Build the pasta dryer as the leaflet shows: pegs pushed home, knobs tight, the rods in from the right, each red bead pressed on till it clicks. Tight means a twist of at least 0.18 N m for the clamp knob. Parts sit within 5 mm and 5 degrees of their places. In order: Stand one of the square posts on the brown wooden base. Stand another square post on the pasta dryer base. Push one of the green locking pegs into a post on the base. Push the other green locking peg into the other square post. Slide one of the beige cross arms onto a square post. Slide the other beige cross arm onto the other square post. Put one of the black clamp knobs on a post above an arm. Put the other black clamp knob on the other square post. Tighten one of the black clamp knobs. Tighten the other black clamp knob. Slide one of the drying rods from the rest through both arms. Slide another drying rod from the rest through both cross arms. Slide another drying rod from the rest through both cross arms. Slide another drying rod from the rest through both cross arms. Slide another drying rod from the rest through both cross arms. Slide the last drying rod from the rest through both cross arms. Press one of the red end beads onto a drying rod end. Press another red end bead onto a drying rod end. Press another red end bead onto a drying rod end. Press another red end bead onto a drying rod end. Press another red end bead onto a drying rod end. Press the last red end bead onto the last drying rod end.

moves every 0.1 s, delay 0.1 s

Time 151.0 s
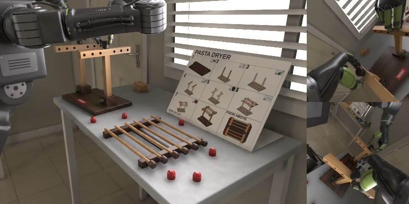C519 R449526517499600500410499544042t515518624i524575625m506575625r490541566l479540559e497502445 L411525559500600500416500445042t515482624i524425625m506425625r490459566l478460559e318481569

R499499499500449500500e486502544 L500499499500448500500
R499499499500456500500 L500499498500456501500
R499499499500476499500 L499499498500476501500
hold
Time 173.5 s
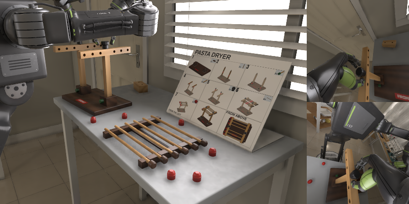C519 R449526517500600500402500478037t515521625i524572626m506573626r490540566l479539560e492503459 L411525559500600500470501405037t515479624i524428625m507427625r490460566l479461559e334476569

R500499498501504500500t500504500i500495500m500495500r500501500l500501500 L499499498500504500500t500494499i500503499m500503499r500500499l500499500
R500499498501521500500t500503500i500495500e508498481 L499499498500521500500t502483495i499507497m499505497r500500497l500499498e480508503
R500499499500540500500t500497501i500501500m500496501r500500501 L499499499500540500500t503471489i498513495m499510495l501500497
R499499499500550500500t501502500i500498500m500499500 L499499499500549500500t502471489i498515495m499512495r500500497l501499497
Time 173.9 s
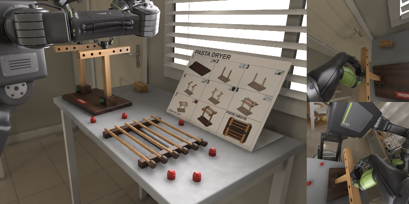C519 R449526517500600500400500499029t514524624i524568626m506568626r490541566l479540560e495503452 L411526559500600500450500413026t516473624i524432625m506432624r490460564l478461558e326479570

R499499499500552500500t502516496i499493498m500494497r500500498l500500498e510492457 L499499499500552499500t502471489i498517495m500514495r500500497l501499497e462526501
R500498499500550500500t503527491i498486496m499489495r500500497 L499498500500551499500r500500497
R500498499501549500500t504531488i498483495m499486494r500500497l500500497 L499498500500549499500r500500497l500500498
R500498499501548500500t505530489r500500497 L500499500500547499500r500499497l500500498
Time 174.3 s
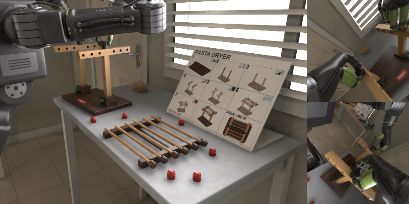C519 R449527517500600499427501568024t513527624i524568625m506566624r490540564l479540558e498499436 L411526559499600500404500472025t516472624i524432625m506433624r490460561l479460555e313490571

R500497499501548500500i498482494m500486494r500500497l501501498 L500499500500547499500e506520506
R499497499501548500500i497482495m500487495r500500497l501501498 L499499500499548500500t502473490m499512496r500499498l500499498
R498497499501547501500t505527490i497484495m500488495r500500497l501501498e494475505 L499499499499548500500
R498497499500548501500t505524492i497486496m499490496l500500498 L500499499500548499500t502474491i497515496r500499498
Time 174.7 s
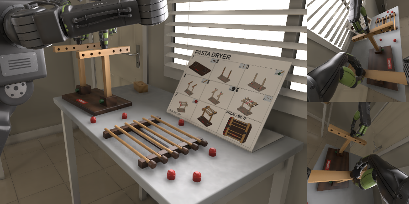C519 R449527517500600500489500599024t513527624i525567625m507565624r490540560l479541555e497490432 L411526559499600500409500541025t515472624i524432625m506433624r490459558l478459552e319496573

R499497499500550500500t505522493i497487496m499491496r500501497l500500498 L500499499500550499500
R499497500500552500500t505520494m499492497l500500498 L499499499500552499500r500499499l500499499
R498497500500553500500t505519494i498488496l500501498e478470544 L499499499500552500500t502475492m500511496e547498502
R498497499500543500500t505519495i498488497r499501499 L500499498500542500500
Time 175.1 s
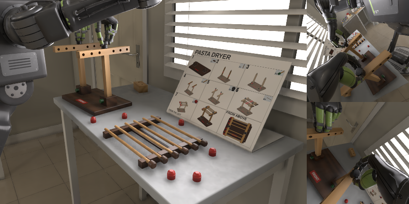C519 R449527517499600500560501580024t513527624i524567625m506565624r490541557l479541552e491478447 L411526559501600499461501592025t515472624i523432625m505433625r490458556l478458551e336499576

R499497498500522499500m500493498l500501499 L500499498501522500500t501476492
Rt505520494r500501499 L499499498501506500500
R498497499499501500500t505518495i498489497m500494498r500501499
Rt504513497i498491497m501496498r500501499
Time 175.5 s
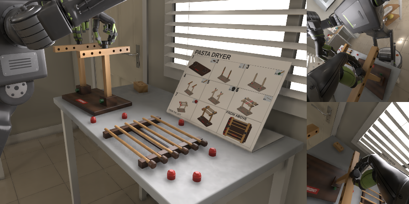C519 R449527517500600501580500559024t514527624i524568626m506565625r490542556l478542551e487475452 L411525559501600500490500599025t515473624i523432625m505433625r490457556l478458551e341498575

R499498499t504514496i498489497m500495498
Rt504517496m500494498
Rt502510498i499494499m500497499 Lt501487496i499508498m500506498
R499497499500499500500t500501500i500499500m500499500 Lt500499500i500501500m500501500
Rt500498500i500502500m500502500 L499498499500499500500t500502500i500498500m500498500
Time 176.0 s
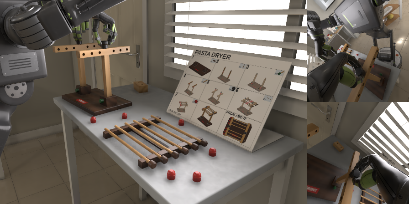C519 R449527517500600500580500559026t514526624i524568626m506565625r490543556l478542551e488475452 L411525559500600500489500599026t515473624i523432625m505433625r490457556l478458551e342498575

Rt500496500i500504500m500504500 Lt500503500i500496500m500496500
R499498499500490500500t501492500i500508500m500509500r500499502l500499501 L499499499500490500500t500508500i500492500m500492500r500501502l500501501
R500500499500471500500i500506500m500508500r500499504l500498503 L499499499500471500500r500501504l501502503e473497500
R500501498500455500500t501496500l501498506 L499499498501456500500t500504500i500497500m501497500l501502506
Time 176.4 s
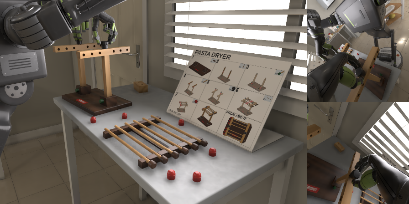C519 R448526517500600500572500569039t514520625i524575626m506572625r490542557l478541552e490478447 L411525559500600500477500597038t515480624i523426626m505426625r490458557l478459552e336498576

R500500497500449500500t501500500i500500499r500499506l500499504e520528459 L500498498501449500500r500501506l500500504
R501499497500449500500t500501500l500500502 L500498498500449500500l500501502
R501500498501451500500r500499505l500500502 L500498499500451500500r500501505l500500502
R501501499501452501500r500500502 L500499499500452499500r500500502
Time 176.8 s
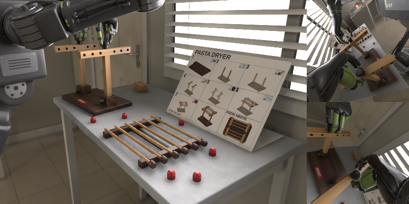C519 R449526517500600499507501600042t515518625i524575625m506575625r490541563l478540556e497489433 L411525559499600501417499556042t515482624i523424626m506425625r490460564l478460556e319496573

R500500500500452501500r500500502 L500499499500452499500r500500502l500500502e479487492
R500500500500453500500l501500501e504527510 L499499499500453500500
R499500499500452500500 L499498499500453500500
R500501498500452500500 L500499499500452499500l501501501
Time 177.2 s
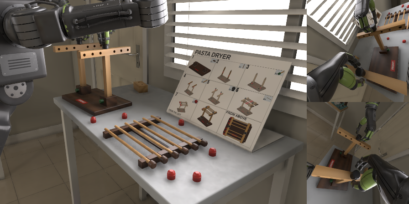C519 R449526517500600500440500580042t515518625i524576625m506575625r490541566l479540558e499500436 L411525559499600500401499489042t515482624i523424626m506425625r490460566l478460559e313489571

R499500499500451500500l500499501 L500499498500451500500
R499500499500449500500 L500499498500449500500e533474499
R499499499500448500500e488500541 L500498499500448500500
R499499499500449500500 L500499498500449500500
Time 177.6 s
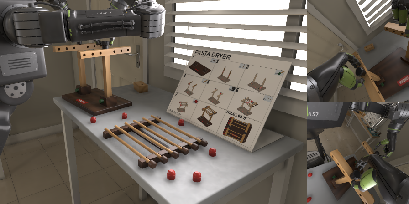C519 R449526517500600500402500518042t515518625i524576625m506575625r490540566l478539559e495503452 L411526559501600500435500424042t515482624i523424626m506425625r491460566l479461559e325479570

R499499499500465500500 L500499498500465501500
R499499499500486500500 L500499498500486501500
R499499498
L498498498
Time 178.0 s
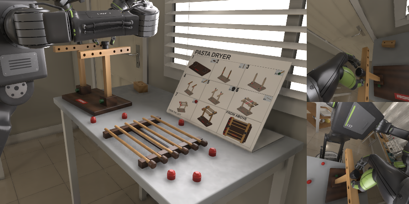C519 R449526517499600500403499477042t515518625i524576625m506575625r490540566l478539559e492504459 L411525560501600500470500404042t515482624i523424626m506425625r491460566l479461559e334475569

hold
hold
Rt500510500i500491500m500491500 L500500499t500491500i500510500m500509500
R500500499500501500500t500512500i500489500m500488500 L500501499500501500500t500488500i500512500m500511500
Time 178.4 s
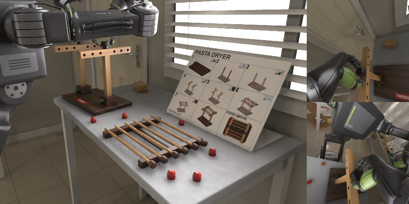C519 R449526517499600500403499477041t515519625i524575625m506575625r490540566l478539559e492504460 L411525559501600500470500405041t515481624i523425626m506425625r491460566l479461559e334475569

Rt500504500i500493501m500493500 Lt500498500i500502500m500501500
R500500499500504500500t501508498i499498500m500498499r500500499l501500499 L499499499500504500500t501491498i500504499m500502499r500500498l500499499
R499500499500522499500t502520494i498494498m500495497r500500497l501501498e508497480 L499500499500521500500t502479494i499510497m499508497r500500497l500500498
R499500499500541499500t503528490i498490496m500490495l501500497 L499500499500540500500t503469489i498516495m499515495l500500497
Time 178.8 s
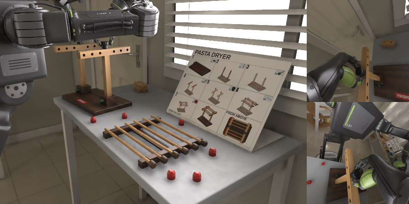C519 R449526517499600500401499484027t514526625i524568626m506568625r490540565l479539559e494503456 L411526559500600500463500407027t515474624i524431626m506431625r491460565l479461559e330477570

R500499498500550500500t504527490i498487496m500488495r500500497l501500497 L499499498500549500500i498516495r500500497l501500497e459524503
R500498498501552500500t504528489i498485495m500487494r500500497 L499499499500552499500t503470489i498518495m500515495r500500497
R500498499501551500500r500500497l500500498 L499499500500550499500r499500497l501499498
R500498500501549500500r500500497l500500498e503485469 L499499500500549499500t502471489i498517495m500514495r499500497l500500498
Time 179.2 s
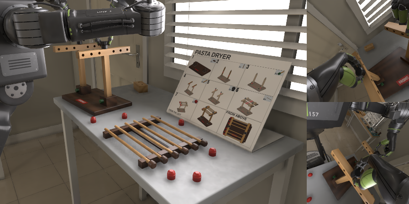C519 R449527517500600500416500554024t514528624i524568625m506568624r490540562l479539555e498501439 L411526559500600500411499454024t516473624i524432625m506434625r491460562l479461555e315488571

R500498500501548500500m499487495r500500497l500500498 L500499500500548499500t502472490i498515495m500512495l500500498
R499498499501548500500 L500499500500547499500t502474491i498514496m500511496r500499497l500500498
R499497499501548501500t505527490i498486496r500501498l500501498 L499499499500547499500t501476492i498513496m499510496l500499498
R499497499500548501500e495476506 L499499499500547499500t501477492m499510496r500499498
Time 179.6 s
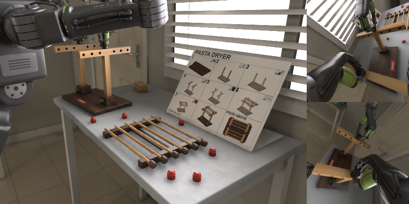C519 R449527517500600500473500596024t514528624i524568625m505567624r490540559l479539553e498493432 L411526559500600500403500524025t516473624i524433625m507434625r490460558l479460553e316495572

R499497499500549501500 L500499499500549500500t501478493i498512496m500509496r500499498l500499499
R498497500500551500500t504526490m500488496r499501499l500501499 L500499499500551500500t501479493r500499499l500499499
R498497500500552500500e482469539 L500499499500551499500r500499499
R498497499500553500500 L499499499500552499500t501477493r500498499
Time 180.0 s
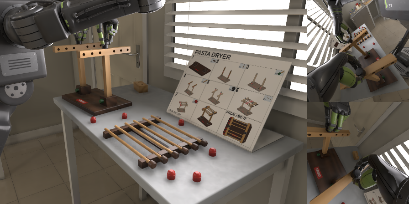C519 R449527517499600500545501589024t514528624i524568625m505567624r490541557l478541551e493481443 L411526559500600500444500583025t515473624i524432625m506433625r490458556l478459551e331498575

R499497498500543500500t504525491i498487496m500489496r500501499l500501500 L499499498500543500500t501475492i498514496m499511496e541499500
R499497498500522499500 L499499498500522500500t501474491i498515496m499512496
L499499498501506500500t502474491
R499498498499501500500 Lm500512495
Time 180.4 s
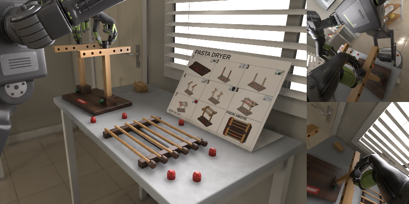C519 R449527517500600501582500558024t514528624i524569625m505567625r490542556l478542551e487474453 L411526560501600499489501599025t515473624i524432625m506433625r490457556l478459551e341498576

Lt502475491
R499498499500500500500
hold
Rt502514496i499492498m500494498 L500499499t501486496i498508498m500506498
R499497499500499500500t500501500i500499500m500499500 L500499499500499500500t500499500i500501500m500501500
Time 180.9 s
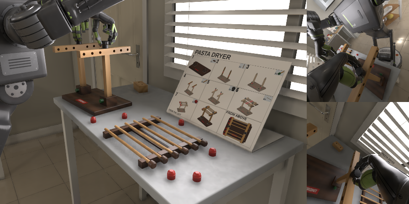C519 R449527517500600500582500558025t514528624i524569625m505567625r490542556l478542551e487475453 L411526559501600500489500599025t515473624i524433625m506433625r490457556l478459551e341498576

Rt500498500i500502500m500502500 Lt500502500i500498500m500498500
Rt500497500i500504500m500504500 Lt500503500i500496500m500496500
R500498499500490500500t500492500i500508500m500508500r500499502l500499501 L499499498500490500500t500507500i500492500m500492500r500501502l500501501
R500499498500470500500t501492500m501507500l501498503 L499499499500470501500m500493500r500502504l500501503e474498500
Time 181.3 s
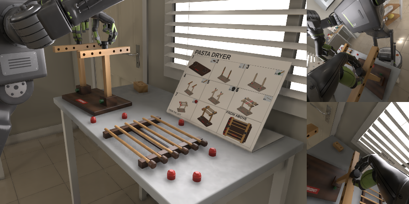C519 R448526517500600500580500560032t514525624i524572625m505571625r490542556l478542551e488475451 L411526559501600500487500599032t514476624i524429626m506430625r490457556l478459551e340498576

R500500498500455500500t501495500i500502500m501503500r500499506l501497504 L499498499500455501500i500497500m500496500r500503505
R501500497500449500500r500499504l501499505 L499498498501450500500r500501506l501501505
R501500497500449500500e515528464 L500498498501450500500r500501504e459494494
R501500499500450500500r500500502l500500503 L500498498500450499500r500500504l500500503
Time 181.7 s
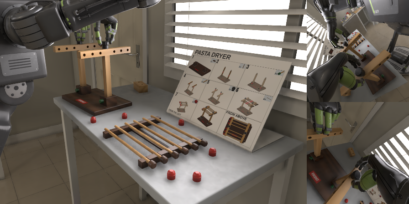C519 R449526517500600499527501596042t515518624i524576625m506576625r490541562l479539556e496486436 L411526559499600501429499571042t514482624i524424626m506424625r490459562l479460556e323496574

R500500499501451500500r500500502 L500498499500452499500l500500502
R500501499501452501500r500500502l500500502 L499499500500453499500l500500502
R500500499500453501500r500500502e504529510 L500499499500453500500r500500501e488486494
R500500499500453500500r500500502 L500499498500453500500
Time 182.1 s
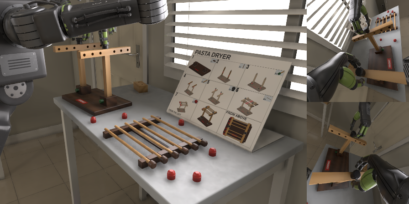C519 R449526517500600500456500590042t515518624i524576625m506575625r490541564l478539559e499497433 L411526560500600500400500506042t514482624i524424626m506424625r490460565l478461559e313492571

R500501499500452500500 L500498498500452500500
R499500499500450500500 L500498499500451500500e520477499
R499499499500448500500 L500499499500449500500
R499499499500448500500e488501542 L500499498500448500500
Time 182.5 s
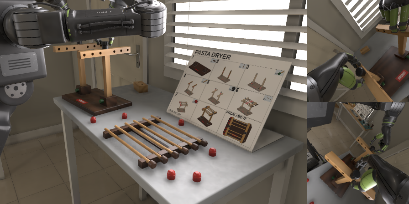C519 R449526517500600500407500537042t515518624i524576625m506575625r490541566l478539559e497504447 L411525559500600500421500438042t514482624i524424626m506424625r490460566l478460559e321483570

R499500499500449500500 L500499498500450500500
R499499499500465500500 L500498499501466500500
R499499499500486500500 L499499498501485501500
hold
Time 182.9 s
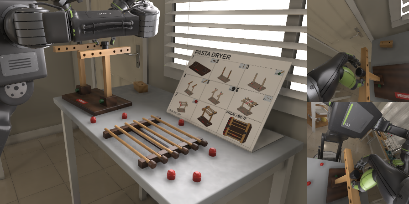C519 R449526517498600500403498478042t515518624i524576625m506575625r490541566l478539559e492504459 L411525560501600501469501405042t514482624i524424626m506424625r490460566l478460559e334476569

R499499498500500499500
hold
hold
R500500500500501500500t500509500i500491500m500491500 L500500500499501500500t501491500i499511500m500509500
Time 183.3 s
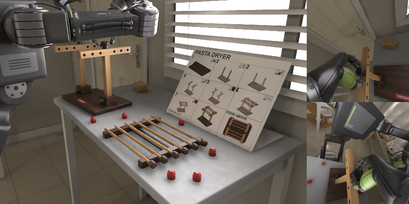C519 R449526517499600500403499477042t515518624i524576625m506575625r490541566l478539559e492504460 L411525559501600501471501404042t514482624i524424626m506424625r490460566l478460559e334475569

Rt500512500i500488500m500489500 L500500499499502500500t501488500i499512500m500512500
R499500498500501500500t500505500i500495500m500496500 Lt500498500i500502499m500502500e499498499
R499500498500504499500t501508498i499497499m500498499r500500499l501500499e502498495 L499499498500503500500t501491498i499504498m500502499r500500499
R499500498500519499500t502521494i498492497m500493497r500500497l501500497e507497483 L499499499500518500500t502478493i499511496m500508496r500500497l500500498
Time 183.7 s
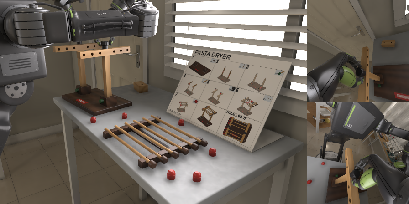C519 R449526517499600500402499479028t514525624i524568626m506568625r490541566l478539559e493503459 L411526559501600500469500405030t515476624i524431625m506431625r490460566l478460559e333475569

R500499499500535500500t504531489i498485496m500487495 L499500499500535500500t503469488i498517495m499514494l501500497
R500499499500544500500t504528490i498485496r500500497l500500497 L499499499501544500500t502471489r500500497
R499499499501546500500t505529489i498483495m499485495r500500497e510494462 L499499499501545499500i498518495m500514495r500500497l501499498
R500499499501547500500l501501498 L499499500500546499500l500500498
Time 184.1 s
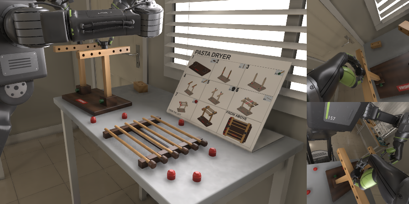C519 R449527517500600500405500531024t514528624i524568625m507567624r490540562l479539556e497502444 L411526559499600500425500433024t516472623i524432625m505433624r491460562l479460556e319484571

R500499499500546500500r500500497l501501498 L499499499499546500500r500500497l500500498e478519500
R500499499500546500500 L500499500500546500500
R500498499501546500500t504527490i498485495m500488495r500501497l500500498 L500499500500546499500t502473490i497516495m499512495r499499497l500499498
R500498499501547500500t504525491i498485496l500500498e498480488 L499499499500546499500t502474491i497515496m499511496l500499498
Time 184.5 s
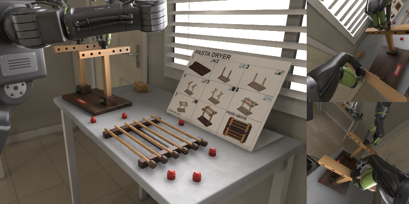C519 R449527517500600500446500584024t514528624i524568625m506566625r490540559l479540554e498496433 L411526559500600500400500495024t515473624i525433625m506433624r491460559l479460554e313492571

R499498499501547501500t504524492i498486496m500489496 L499499499500546499500t502475492l500499498
R498498499500547501500t504523492i497487496r499501499l500501499 L500499499500547500500t503476492i497514496r500499498l500499498
R498498500500543500500m500490496r499501499 L500499499500544500500t502477492m500510496
R499497500501528500500t504522493i498487497e493483514 L500499499500527499500t502478493r500499499e520501505
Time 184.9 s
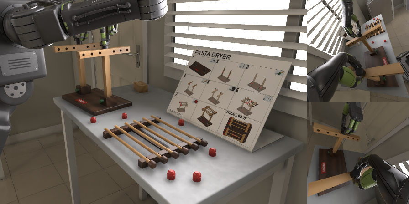C519 R449527517499600500512500599025t514527624i524568625m506566625r490542557l479541552e496487436 L411526559500600500420500560025t515473624i524433625m506433625r490459556l478458551e323497574

Rr500501499l500501499 L499499499500509499500r500498500
Lt502477493
hold
Rt503521493i498488496m499491496
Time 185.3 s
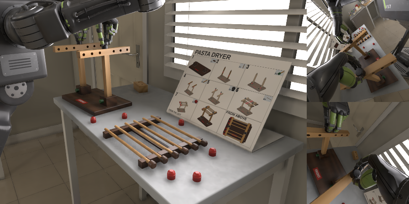C519 R449527517499600501528500596025t515527624i524568626m506566625r490543556l478542551e495485437 L411526559501600500430501572025t515473624i523433625m506433625r490457556l478458551e324496574

hold
Rt501511497i499494498m500496498 Lt501488497i499507498m500505498
R500498499500499500500t501500500i500500501m501500500 L500499499500499500500t500501500i500501500m500501500
Rt500498500i500502500m501502500 Lt500502500i500498500m500498500
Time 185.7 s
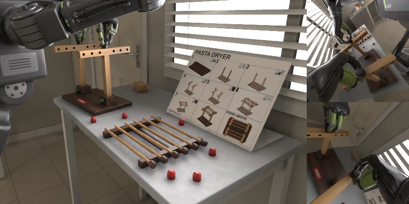C519 R449527517499600500528500596026t515527624i524568625m506567625r490543556l478542551e495485437 L411526559501600500430501571026t515474624i523432625m506433625r490457556l478458551e324496574

Rt500496500i500504500m500504500 Lt500504500i500496500m500496500
R499499498500490500500t500492500i500508499m500508500r500499502l500499501 L499499499500490500500t500507500i500492500m500492500r500501502l500501501
R499499498499472500500i500506500r500497503l501497503 L499499499500472501500m500492500r500502506l501503503
R500500498499459500500t500496500i499502500r500498506l500499504 L499498498501460501500t500504500i500497500m500497500r500501504l500501504
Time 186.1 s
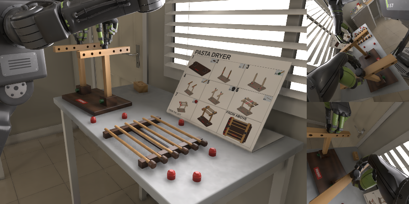C519 R449526517499600500516500599039t515520624i524575625m506573625r490542557l478541551e497488434 L411526560500600500422500562038t515480624i523426626m506426625r490457557l478459552e320495574

R500500498500455500500m500501500r500499504l500499503 L500498498501455500500t500501500r500503504l500501503
R500500498501454500500r500500503l501499505 L500499498500454499500r500502504l500499504e483488493
R501500499501453500500r500500502 L500499499500454499500r500501504
R500500500500454500500r500500502l501500504 L500498499500455500500r500500502
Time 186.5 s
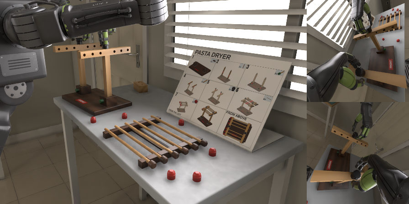C519 R449526517500600500451500587042t515518624i523575625m506576625r490540562l479539557e498497433 L411526559500600500400500500042t515482624i523424626m506425625r490460564l478460557e313491571

R499500500500454500500r500500502l500500502 L500499499500454500500r500499502l500500501e512480498
R499500499500453500500r500500502 L500499499500454500500
R500500498500453500500r500500502e493507535 L500498499500454500500l500501501
R500499498501454500500 L500498498500454500500
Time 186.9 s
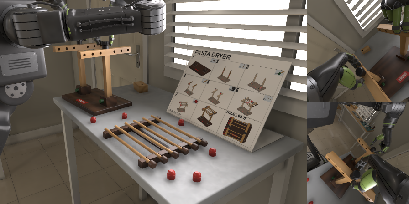C519 R449527517499600500406499535042t515518624i523575625m506576625r490540565l479539560e497502447 L411526559500600500422500437042t515482624i523424626m506425625r490460566l478460558e321481570

R499499499501453500500 L500499498500453500500e542474495
R499500499500464500500 L500499498500464501500l501500501
R499499499500482499500 L499498499500482501500
hold
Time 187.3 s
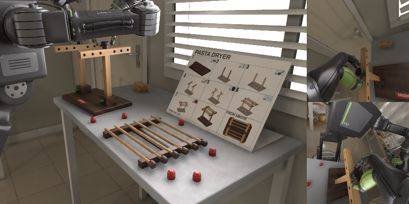C519 R449526517498600500402498478042t515518624i523575625m506576625r490540566l479539560e492503459 L411525559501600500469501405042t515482624i523424626m506425625r490459566l479461559e334474568

hold
L499500498
hold
Rt500506500i500494500m500495500 Lt500494500i500507499m501505500
